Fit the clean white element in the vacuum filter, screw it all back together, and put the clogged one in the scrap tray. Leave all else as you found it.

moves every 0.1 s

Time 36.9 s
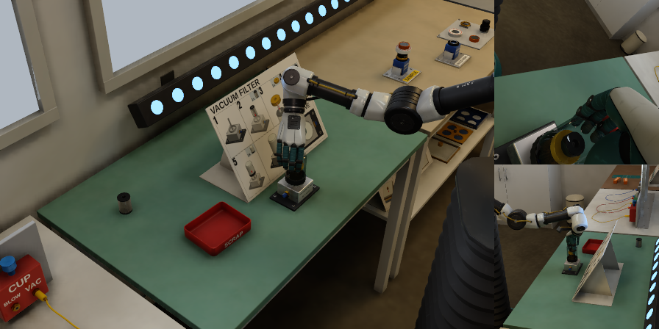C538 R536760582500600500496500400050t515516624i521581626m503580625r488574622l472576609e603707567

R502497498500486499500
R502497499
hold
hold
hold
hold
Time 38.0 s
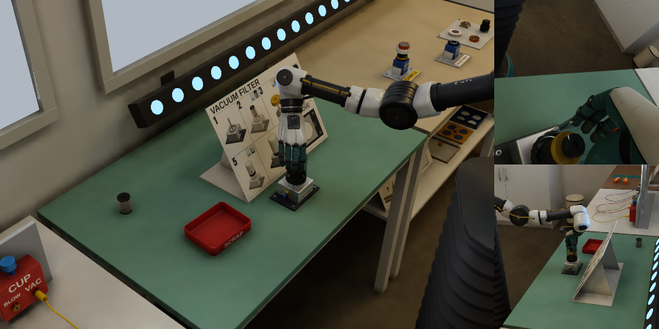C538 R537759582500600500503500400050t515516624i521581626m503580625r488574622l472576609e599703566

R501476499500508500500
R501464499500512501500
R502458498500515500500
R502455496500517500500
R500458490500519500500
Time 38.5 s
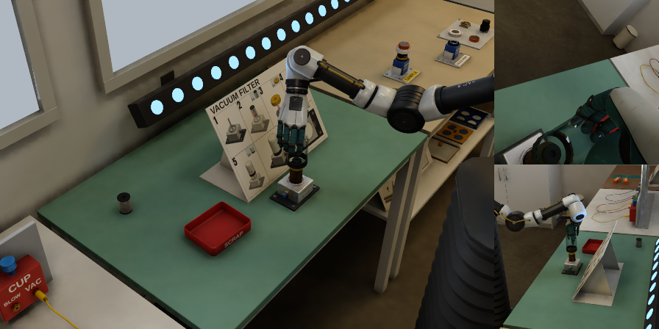C538 R537742582500600500481500402050t515516624i521581626m503580625r488574622l472576609e606709570

R498471473500524499500
R496490455500528497500
R493508445499529497500
R491521445500528499500
R490532453500525501500
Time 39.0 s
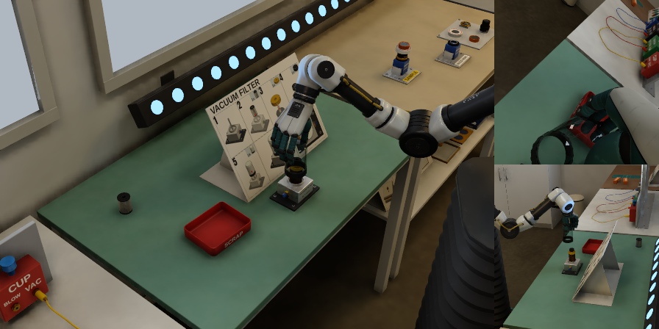C538 R534740561503600500439501421050t515516624i521581626m503580625r488574622l472576609e612722557

R490539462500520502500
R492539475501513502500
R495536485501507502500
R498535492501503501500
R500533497
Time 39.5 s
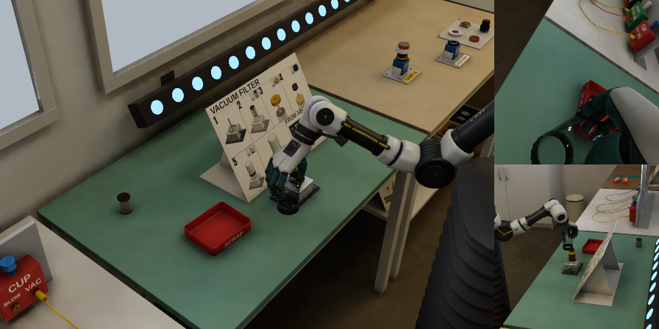C538 R530760549500600500423500437050t515516624i521581626m503580625r488574622l472576609e618730541

R501531498
R501527499
R501521499
R501515499
R501507499
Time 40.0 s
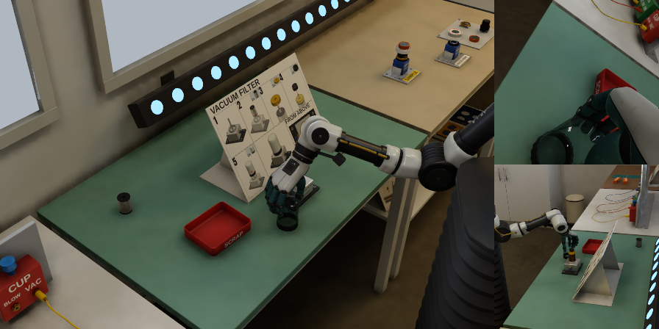C538 R530773549500600500423500437050t515516624i521581626m503580625r488574622l472576609e620731540

hold
R500498499
hold
Rt501515498i500490499m501495499
Rt500505500i500497500m500498500
Rt500499500i500501500m500501500r500501500l500501500
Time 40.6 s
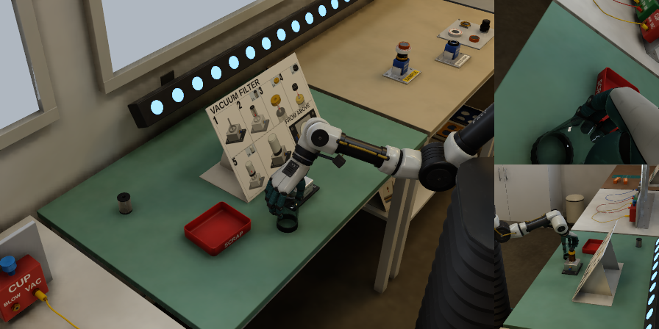C538 R530774549500600500423500437051t515515625i521581626m504580625r488574622l472576609e620731540

Rt500497500i500503500m500503500r500504500l500504500
Rt500496500i500505500m500505500r500505500l500505500
hold
Rt500496500i500501500m500501500r500506500l500505500
Rt500498500i500498500r500506500l500506500
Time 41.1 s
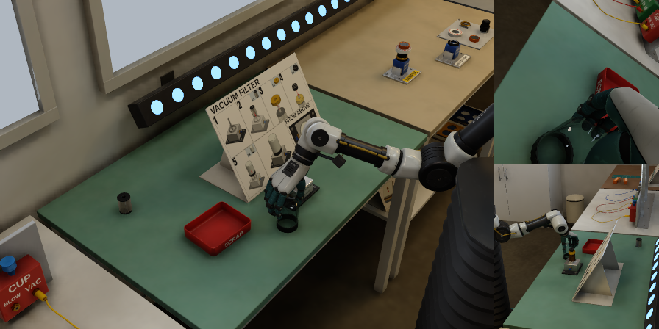C538 R529774549500600500423500437060t515510625i521586626m503585625r488581622l472583609e620731540

R501497499t500494500i500502500m500503500r500509500l500509500
R501487499t500496500l501505500
R501476499
R500464501l501500500
R499460504500502500500
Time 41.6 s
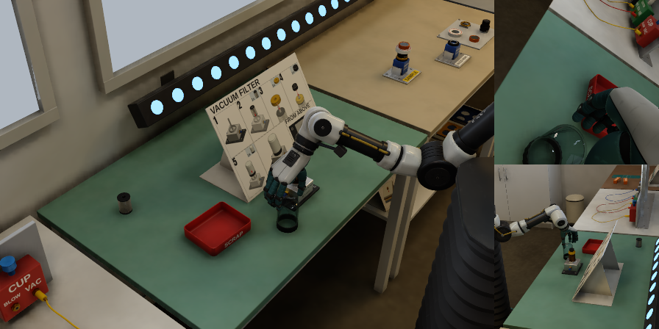C538 R529763550500600500423500437067t515506625i521588626m503588625r488589622l473590609e619731540

R495467511500511499500l500501500
R492480520500522499500t500505500i500495500m501494500r500495500l500496500
R488493529500532498500t500511500i500489500m501488500r500489500l500489500
R486501535501537498500m500488500r500489500l500488500
R486503537501540498500t500509500i500495500m500495500r500494500l499496500
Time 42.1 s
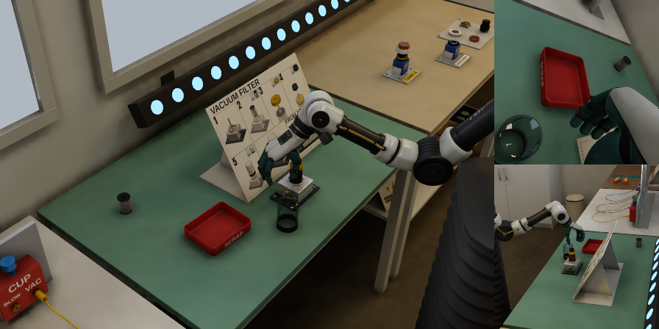C538 R524758564503600499402503480047t515515625i521578626m504577625r488579622l473579609e617729543

R488502536501541499500t500503500i500495500m500496500r500495499l499497500
R495498529502540499500t500503500m500498500
R501495521502540499500
R506492514502541500500t501509498i500494499m500497499r500499500
R509492510502540501500t500501500i500500499m500499500
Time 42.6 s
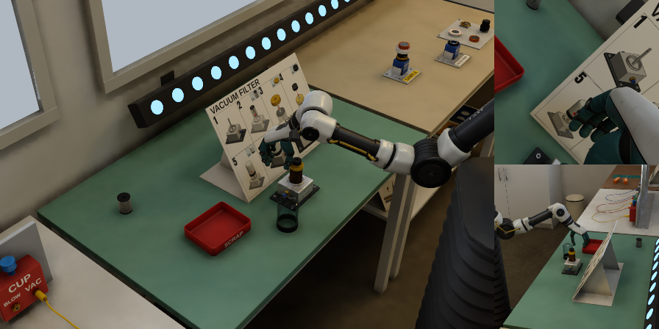C538 R523756576503600498414504551035t515522624i521572625m504573625r488575621l472577609e615728539

R511491507502540501500i500501500m500501500
R513490506502540500500m500501500
R514488504501540500500m500501500
R516487503501540500500
R516487503501540500500
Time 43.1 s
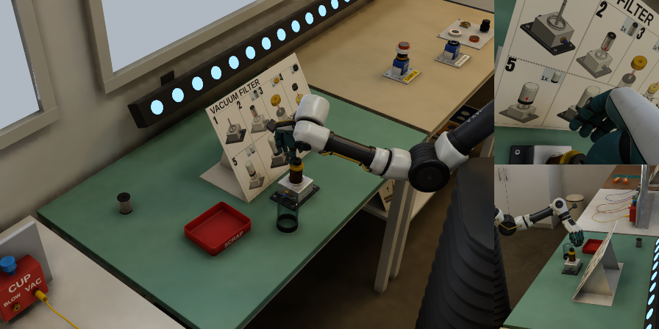C538 R530751580501600498468502595040t515520625i521574626m504574625r488575621l472577609e611726533

R516487503501540500500
R514489502501539499500
R512493501501538499500
R510501501501537499500
R509508501501537499500
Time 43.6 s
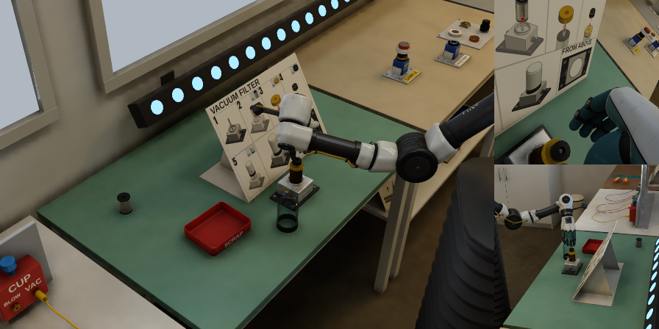C538 R536749581500600500536500593040t515520625i521574626m504574625r488575621l472577609e602719533

R506515500500536499500
R503519500500533500500
R501518499500520500500
R501514499500508500500
R501507498
